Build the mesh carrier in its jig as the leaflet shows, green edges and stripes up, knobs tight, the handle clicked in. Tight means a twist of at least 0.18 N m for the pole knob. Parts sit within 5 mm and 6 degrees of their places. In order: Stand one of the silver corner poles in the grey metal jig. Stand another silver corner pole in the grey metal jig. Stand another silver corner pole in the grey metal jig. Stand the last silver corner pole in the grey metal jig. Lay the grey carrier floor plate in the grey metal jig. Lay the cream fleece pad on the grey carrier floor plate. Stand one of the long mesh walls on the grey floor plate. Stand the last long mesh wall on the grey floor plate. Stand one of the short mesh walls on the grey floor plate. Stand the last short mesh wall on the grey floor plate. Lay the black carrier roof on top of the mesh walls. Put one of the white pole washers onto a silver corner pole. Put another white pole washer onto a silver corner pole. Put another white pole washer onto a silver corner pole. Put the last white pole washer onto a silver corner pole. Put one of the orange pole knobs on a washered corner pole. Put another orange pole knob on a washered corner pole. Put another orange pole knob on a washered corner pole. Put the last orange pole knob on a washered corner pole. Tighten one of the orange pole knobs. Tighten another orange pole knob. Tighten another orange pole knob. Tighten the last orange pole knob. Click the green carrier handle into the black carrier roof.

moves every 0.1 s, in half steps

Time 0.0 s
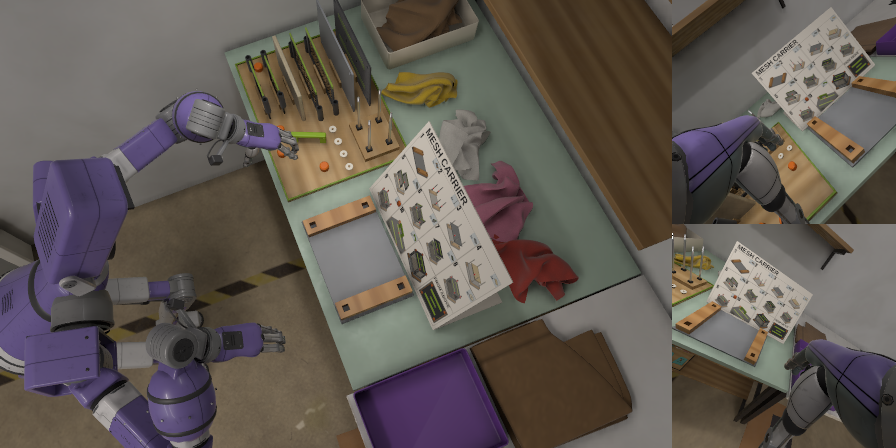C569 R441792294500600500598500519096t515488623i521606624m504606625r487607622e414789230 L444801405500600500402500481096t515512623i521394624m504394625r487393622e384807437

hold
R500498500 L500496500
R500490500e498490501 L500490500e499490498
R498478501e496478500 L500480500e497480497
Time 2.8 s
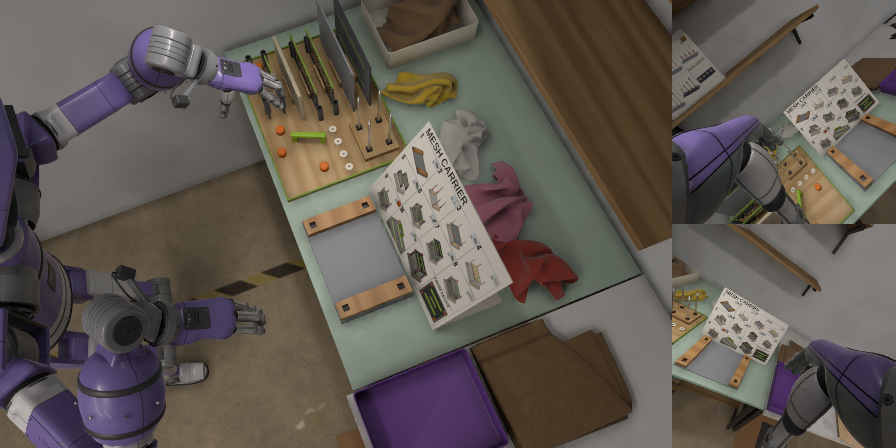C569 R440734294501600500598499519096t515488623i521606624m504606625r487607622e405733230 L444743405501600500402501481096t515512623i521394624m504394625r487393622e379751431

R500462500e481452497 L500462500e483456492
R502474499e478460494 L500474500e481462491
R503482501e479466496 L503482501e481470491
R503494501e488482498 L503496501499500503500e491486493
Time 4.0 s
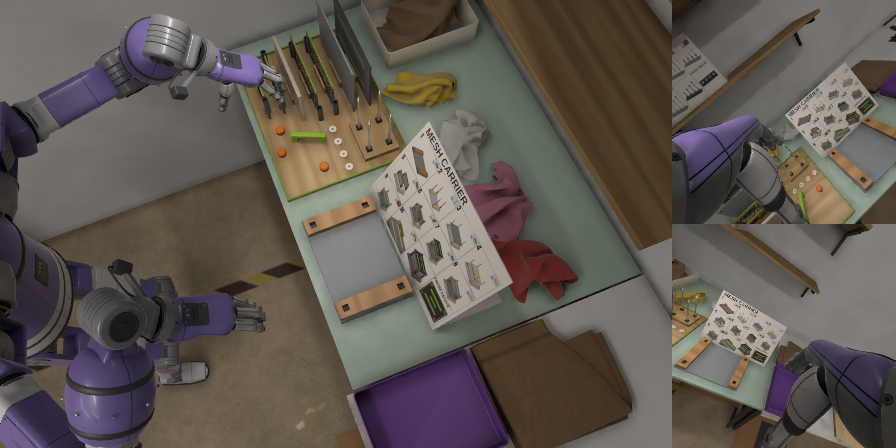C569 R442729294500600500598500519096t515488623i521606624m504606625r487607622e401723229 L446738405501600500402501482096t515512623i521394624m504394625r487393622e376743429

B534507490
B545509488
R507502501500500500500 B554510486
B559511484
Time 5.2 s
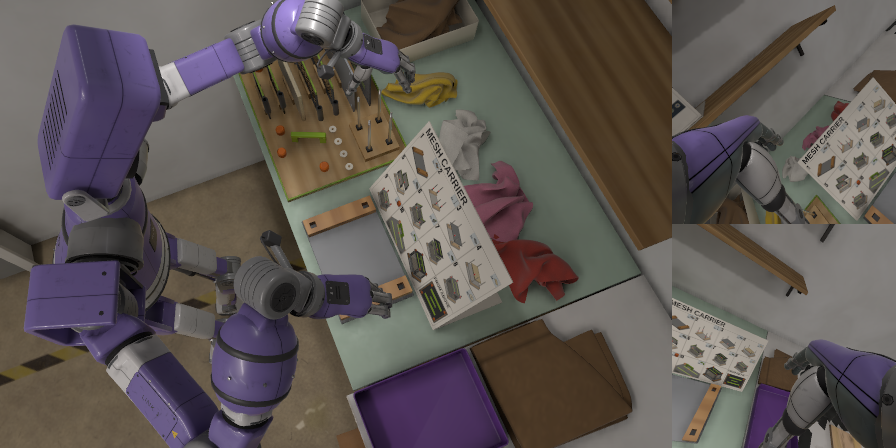C569 R493730301500600500600500508096t515488623i521606624m504606625r487607622e445723240 L509739412500600500400500492096t515512623i521394624m504394625r487393622e441743442

hold
hold
hold
hold
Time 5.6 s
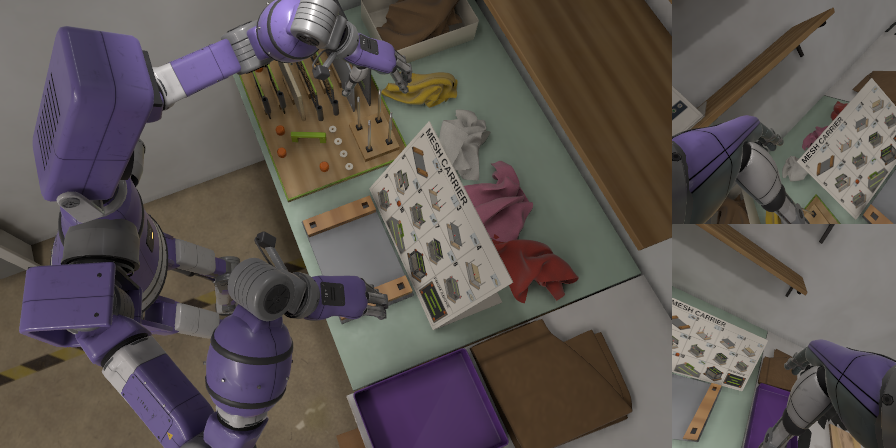C569 R491730301500600500600500508096t515488623i521606624m504606625r487607622e444723240 L507739411500600500400500492096t515512623i521394624m504394625r487393622e441743442

hold
hold
hold
hold
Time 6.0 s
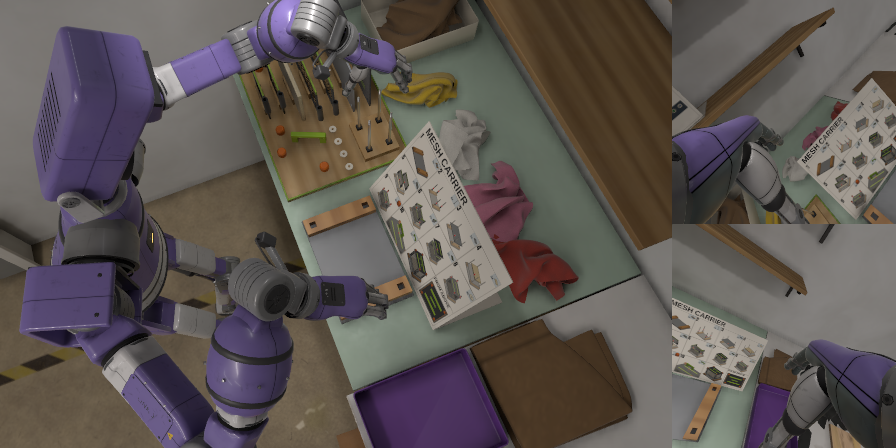C569 R492730301500600500600500508096t515488623i521606624m504606625r487607622e444723240 L507739411500600500400500492096t515512623i521394624m504394625r487393622e441743442

hold
R501500502
R499504507505498502500
R496508515511498506500
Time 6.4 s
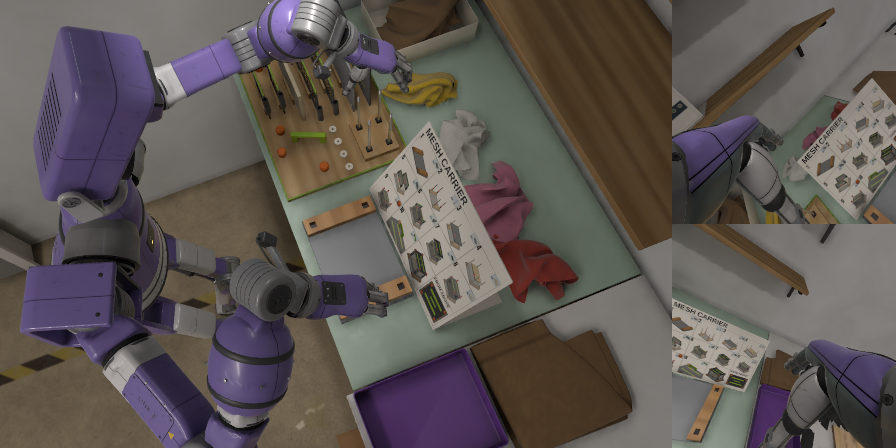C569 R491730302499600502600501509096t515488623i521606624m504606625r487607622e445724240 L507739411500600500400500492096t515512623i521394624m504394625r487393622e441743442

R493510525515498509500
R492512536523496512500
R489516544529494518500e497512499
R484516553536494524500e497514499
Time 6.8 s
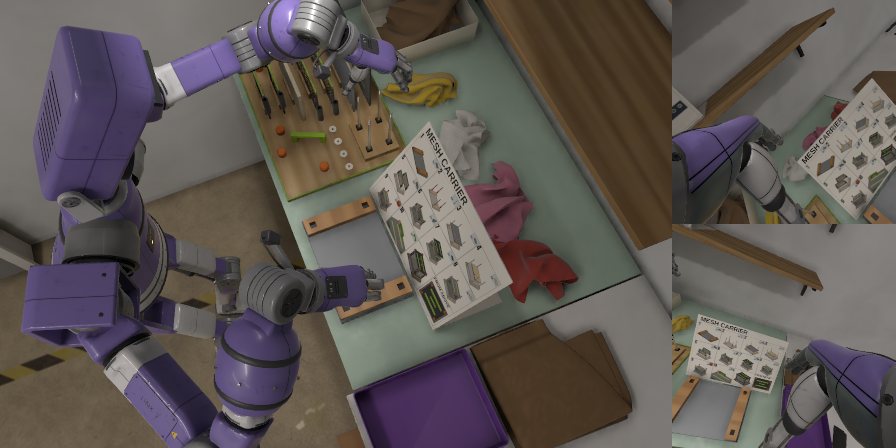C569 R489733310489598517599508513096t515488623i521606624m504606625r487607622e445726241 L507739411500600500400500492096t515512623i521394624m504394625r487393622e441743442

R478512560542496527500e501520502
R472506567551498532500e497528499
R471494569556502539500e498528501
R469482570561504546500e496530502
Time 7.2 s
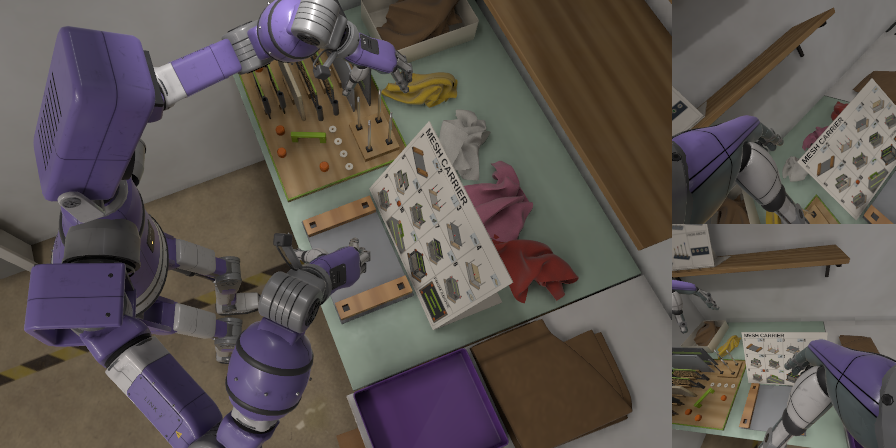C569 R483733325467580550594527520096t515488623i521606624m504606625r487607622e445731241 L507739411500600500400500492096t515512623i521394624m504394625r487393622e441743442

R472470567565506555500e497534503
R478452560571510563500e492538501
R488438549575512572500e489542500
R504424533579516581500e487542501
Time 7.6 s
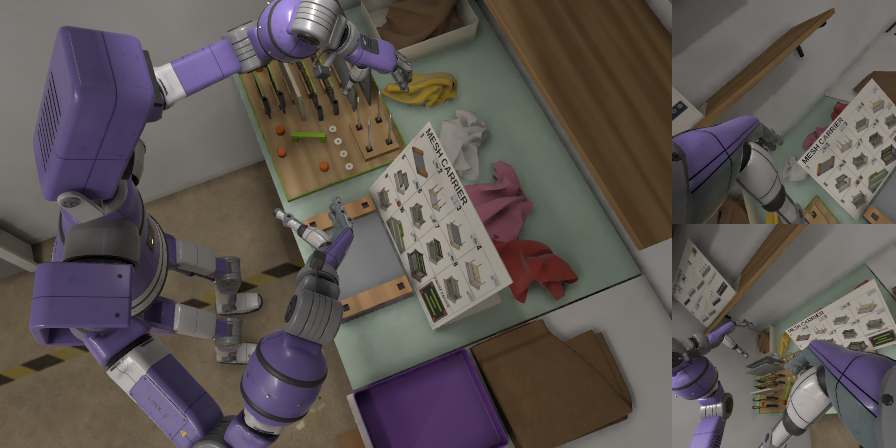C569 R477719340446513583573556539096t515488623i521606624m504606625r487607622e444739242 L507739411500600500400500492096t515512623i521394624m504394625r487393622e441743442

R525418513578518590500e486546502
R554418488579520597500e484546503
R583428464584522608500e481548502
R608450438582522615500e477548501
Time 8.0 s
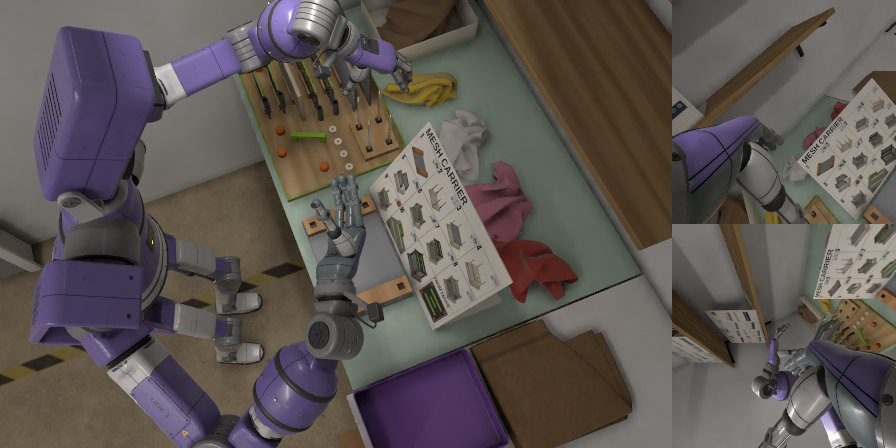C569 R492700336482433572532565569096t515488623i521606624m504606625r487607622e440749242 L507739411500600500400500492096t515512623i521394624m504394625r487393622e441743442

R631480415583520617500e475548502
R640512400583520617500e474546505
R633544399581518611500e476544506
R618560410577518602500e482536510
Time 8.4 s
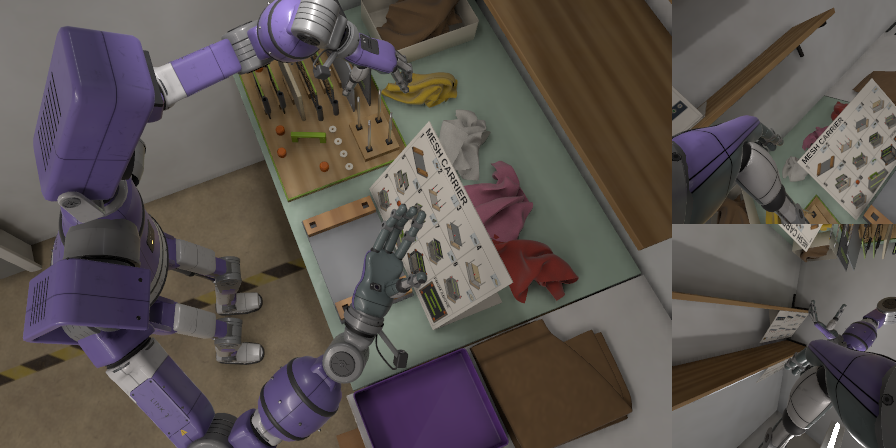C569 R521701316549417527503532595096t515488623i521606624m504606625r487607622e435758243 L507739411500600500400500492096t515512623i521394624m504394625r487393622e441743442

R593566438563518586500e494530516
R572564469550516576500
R553570497538508573500e511516521
R540582507529502572500e511510515
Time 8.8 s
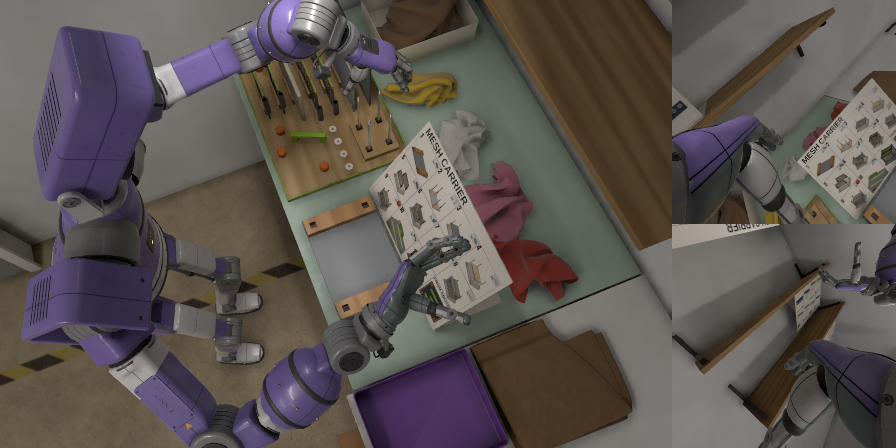C569 R540720307593463492506493600096t515488623i521606624m504606625r487607622e436763247 L507739411500600500400500492096t515512623i521394624m504394625r487393622e441743442

R528600505523498573500e503504507
R520618487527496578500e497502499
R511628469530496581500e489498490
R500630459530498581500e486496482
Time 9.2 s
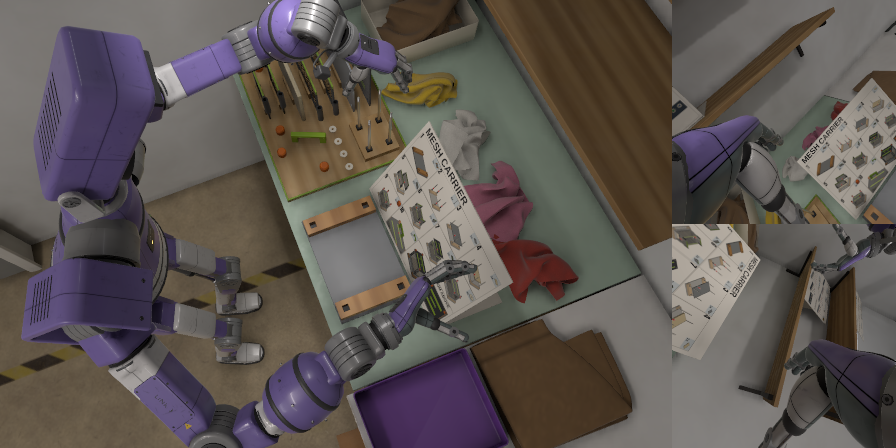C569 R544749303597522493512478597096t515488623i521606624m504606625r487607622e435764247 L507739411500600500400500492096t515512623i521394624m504394625r487393622e441743442

R485616456533500575500e483492481
R474610459536500574500e482492479
R463592466536500567500e483492481
R456578473534498564500
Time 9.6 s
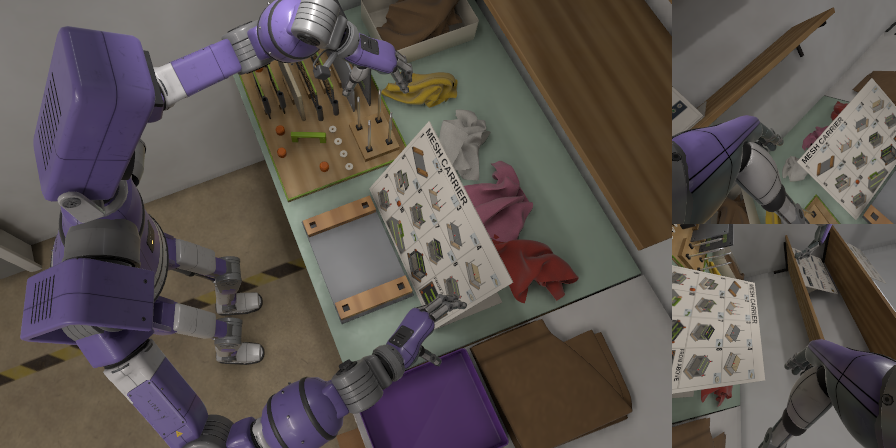C569 R536773295572569506528464589096t515488623i521606624m504606625r487607622e431762242 L507739411500600500400500492096t515512623i521394624m504394625r487393622e441743442

R454556479534498557500
R451544482534498553500
R452530484532496549500e487490486
R456520489529496542500e490488487
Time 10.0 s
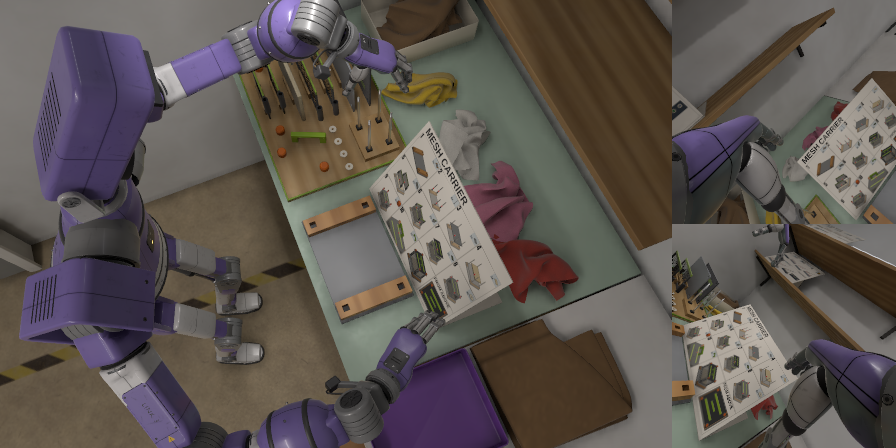C569 R524782292541587527541456580096t515488623i521606624m504606625r487607622e428761239 L507739411500600500400500492096t515512623i521394624m504394625r487393622e441743442

R461510491528496536500e491490489
R463506490527496532500e492494491
R469500489523498527500e492496492
R475496491521498524500e494496492
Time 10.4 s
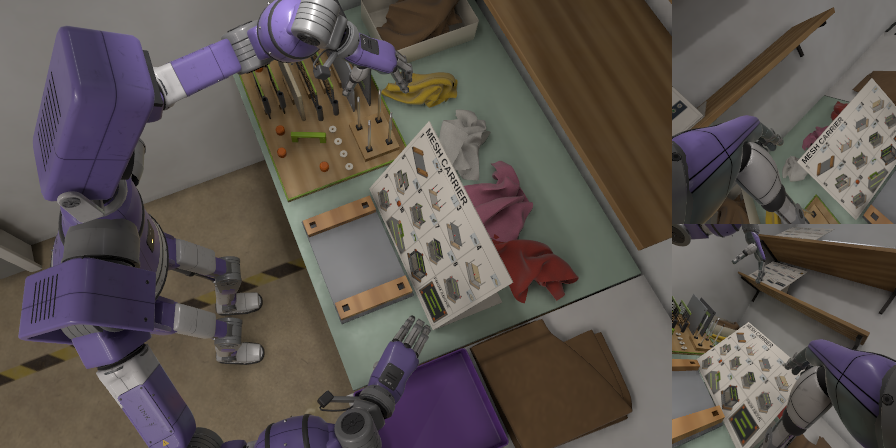C569 R516783290520587545551452572096t515488623i521606624m504606625r487607622e425760237 L507739411500600500400500492096t515512623i521394624m504394625r487393622e441743442

R478494494517498519500e495496493
R483494496513498514500e497496497
R489494496510498509500e497496499
R492498497507498506500
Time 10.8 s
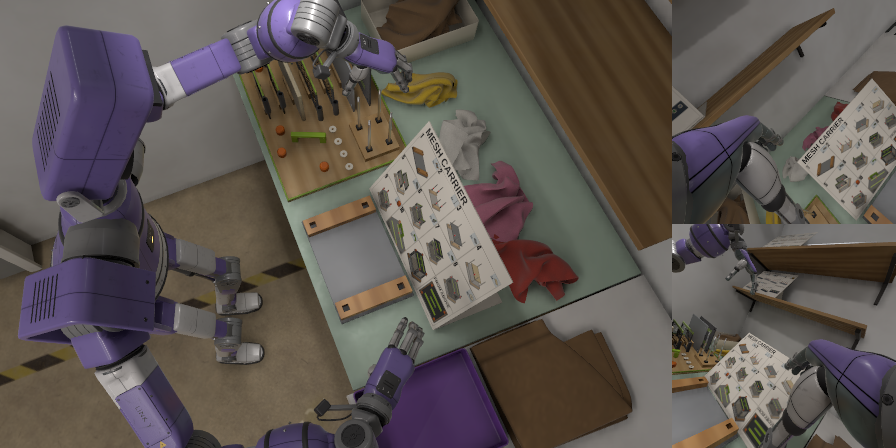C569 R512782290511584553554450568096t515488623i521606624m504606625r487607622e424759236 L507739411500600500400500492096t515512623i521394624m504394625r487393622e441742442

hold
hold
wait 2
Li501500500r500508501
Li502500500m501500500r500538496
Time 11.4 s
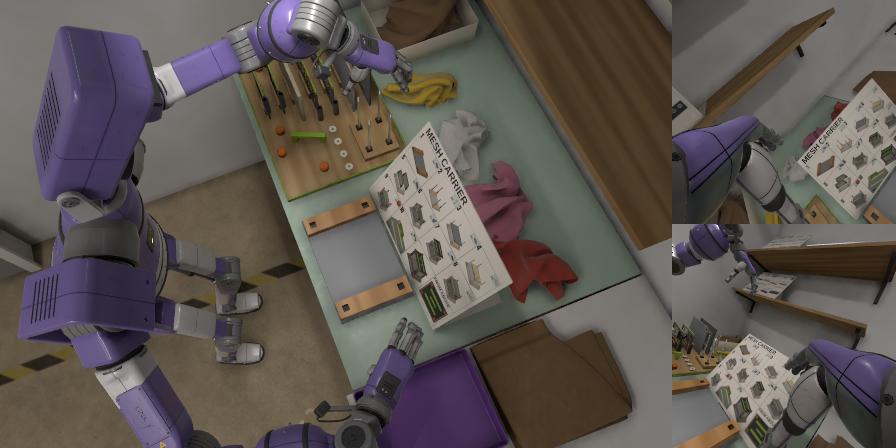C569 R512781290511584554554450568096t515488623i521606624m504606625r487607622e424759236 L507739411500600500400500492096t515512623i522394624m504394625r487398622e441743442

Lm502500500r502563471
Li502500500r502555450
Lr503529453
Lr501506471
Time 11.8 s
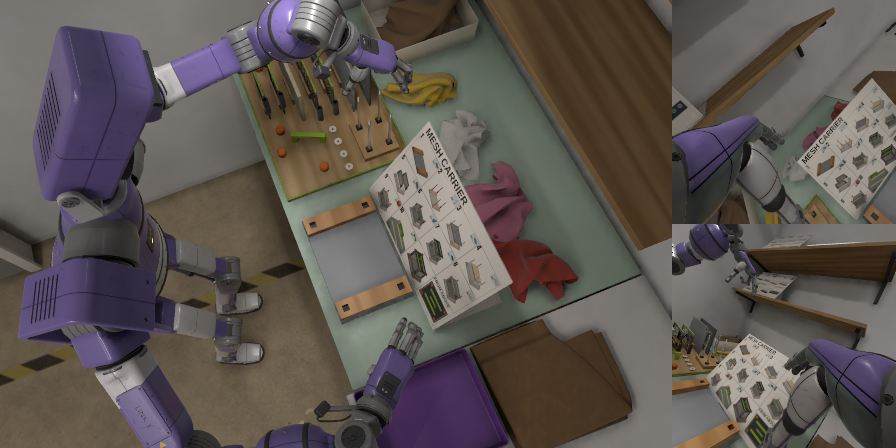C569 R512781290511584554554450568096t515488623i521606624m504606625r487607622e424759236 L507739411500600500400500492096t515512623i524395624m506394625r490460573e441743442

Lr500500490
Lr500499495
hold
Ri501500500r500492501
Ri502500500m501500500r500462496
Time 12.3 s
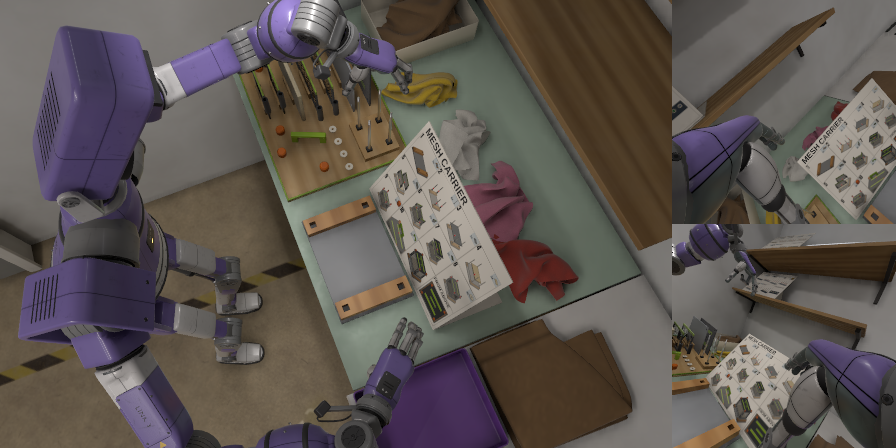C569 R512781290511584554554450568096t515488623i521606624m504606625r488605622e424759236 L507739411500600500400500492096t515512623i524395624m506394625r490459566e441743442

Rm502500500r502437471
Ri502500500r502445450
Rr503471453
Rr501494471
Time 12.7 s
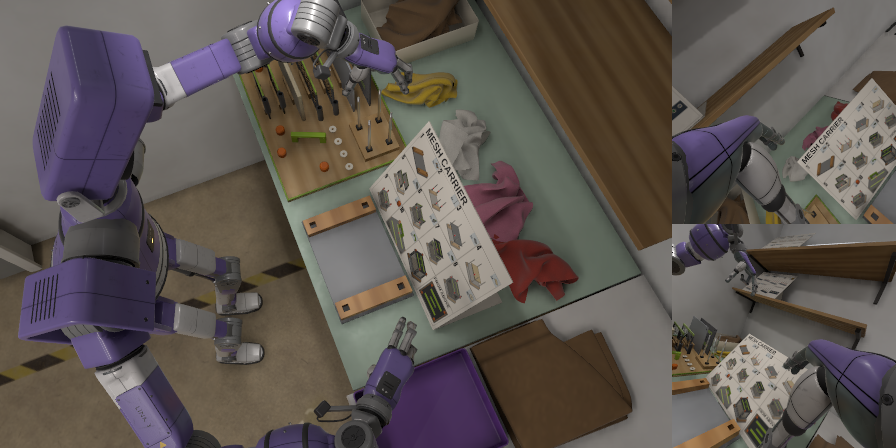C569 R512781290511584554554450568096t515488623i524605624m506606625r490540577e424759236 L507739411500600500400500492096t515512623i524395624m506394625r490459566e441743442

Rr500500490
Rr500501495
R500508500t500505501i500491501m500494500 L500514504t500495501i500509501m500506500e490504513
R500524500t500511501i500486501m500489500 L498538516t500489501i500514501m500511500e473508529
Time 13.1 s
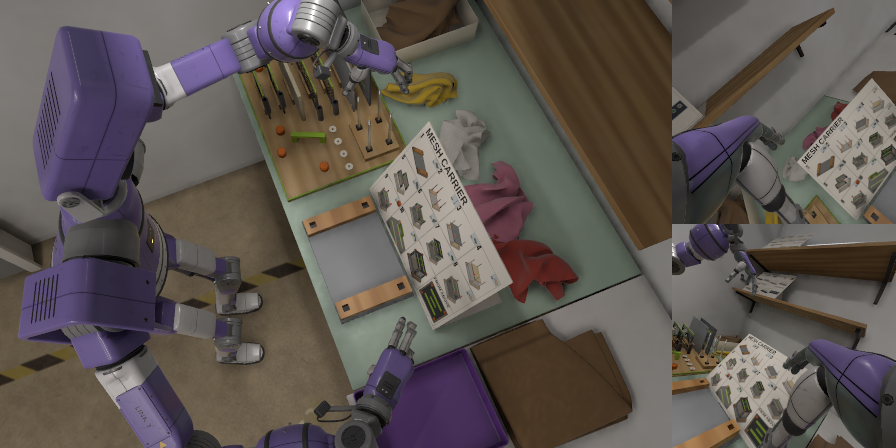C569 R512782290511584553554450568096t515489623i524603625m506605625r490540566e424759236 L507740411500600500400500492096t515511623i524397625m506395625r490459566e440743443

R500542500t500511501i500486500m500488500 L497564528500502500500t500489501i500514500m500512500e459526535
R501554502t500513500i500489500m500488500 L495584535t500487500i500511500m500512500e447540534
R499556503501500502500t500512500i500488500m500488500 L494598537500504500500t500488500i500512500m500512500
R500542500t500513500i500487500m500488500 L497596538t500487500i500513500m500512500
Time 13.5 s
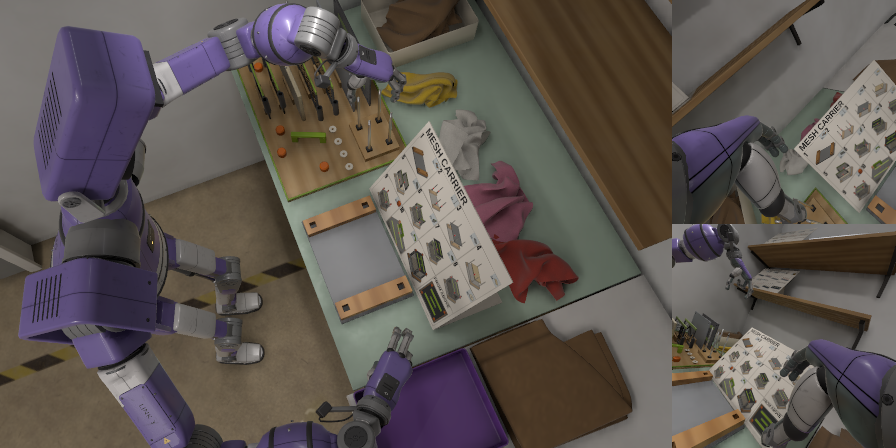C569 R512792290510584554554450567068t515504624i524586625m506590625r490540566e424763239 L507757418500600500400500494069t515496624i524414625m506411625r490459566e430750450

R500528500t500513500i500488500m500488500 L497598538500502500500t500487500i500512500m500512500
Rt500512500i500493500m500488500 L495598539500502500500t500488500i500512500m500512500e446544512
R500502500t500510500i500495500m500489500 L493600540500504500500t500490500i500512500m500512500
Rt500502500i500496500m500495500 L495600539t500491500i500507500m500512500
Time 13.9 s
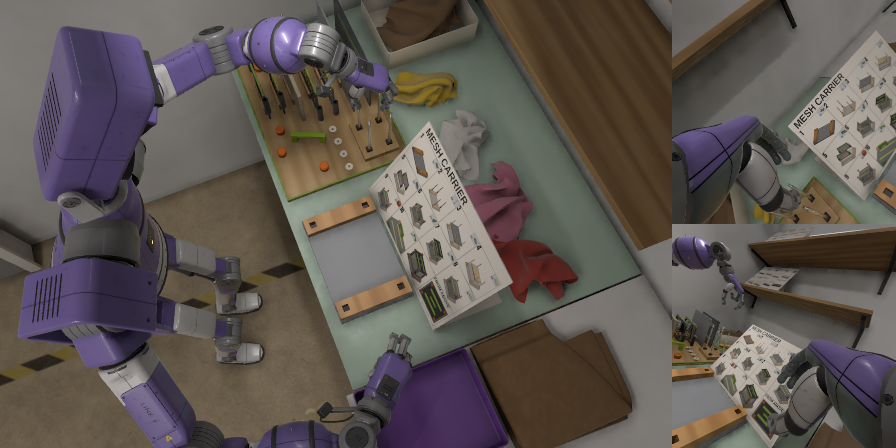C569 R512796290510584554554450567041t515519624i524574625m506575625r490540566e424765240 L506778427500600500400500496039t515481624i524430625m506426625r490459566e418759453

Rt500502500m501497500 L499600538500502500500t500491500i500505500m500507500
Rt500502500m500498500 L499598533500502500500t500492500i500503500m500505500
Rt501516497i499493499m500492498r500500498 L499584522t500497500m500504500
Rt500501500i500499500m500499500r500499500 L498564512t500501500i500501500m500501500
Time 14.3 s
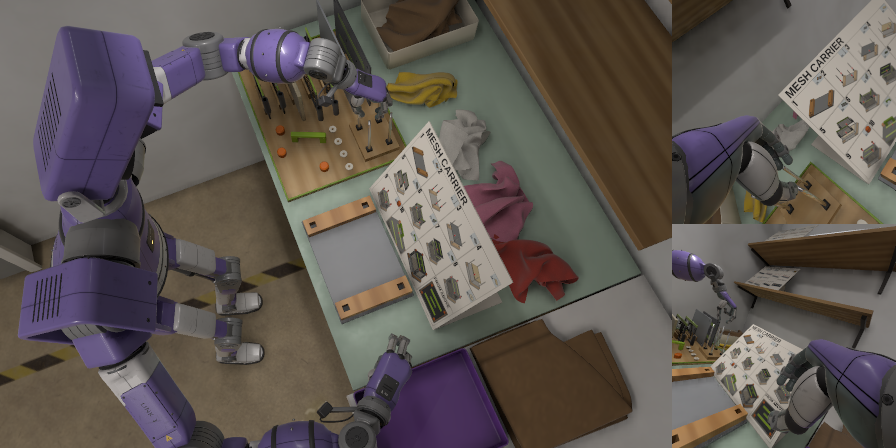C569 R512796290510584554555450567032t515523624i524570625m506570625r490541566e424765240 L505799434500600500400500498023t515472624i524435625m506434625r490459566e411765453

Rt500499500i500501500r500500501 L500540504t501492498i499505499m500505498r500500499
Rm500504501r500500501 L501518502t500498500i500501500m501501500r500501500
Lt500494499i500503499m500503499
Lt499502501i500498501m500499501r500500501
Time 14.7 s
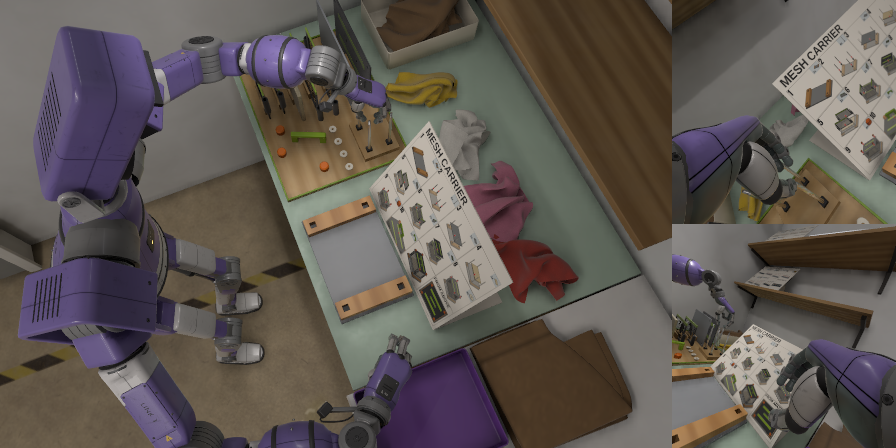C569 R512796290510584554554450567033t515523624i524571625m506571625r490540566e424765240 L505804434500600500400500498016t515469624i524438625m506437625r490460566e409766453

Li500498500
L498508501
L499526503
L499542503500502500500
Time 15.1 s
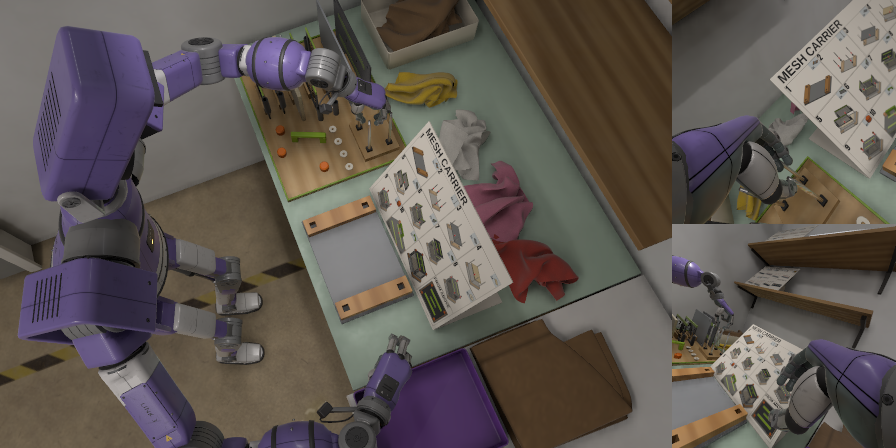C569 R512796290510584554555450567034t515523624i524571625m506571625r490540566e424765240 L505808435500600500400500498019t515470624i524436625m506436625r490460566e409767452

L498550501
L498548501
L498538501
L499524503t500494500i500504500m500505500
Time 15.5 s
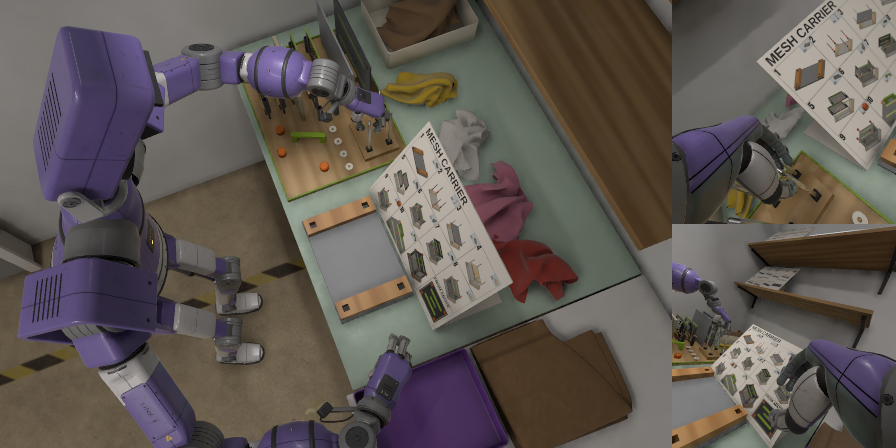C569 R512796290510584554554450567034t515523624i524571625m506571625r490540566e424765240 L505817435500600500400500499019t515470625i524436625m506436625r490460566e408770451

L501512502
L500504500i500504500m500505500
Lt500495500i500504500m500505500
Lt500495500i500504500m500505500
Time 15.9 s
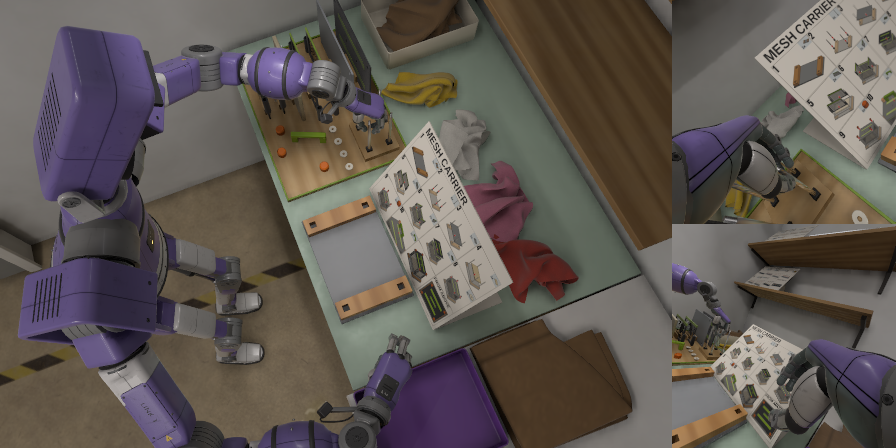C569 R512796290510584554554450567034t515523624i524571625m506571625r490540566e424765240 L505818435500600500400500498007t515464625i524441625m506443626r490460566e407771450

L500500500t500495500i500504500m500505500
L500486500t500495500i500504500m500506500
L502462499t500500499i500504500m500500499
L495448485500500496500t500500499i500505500
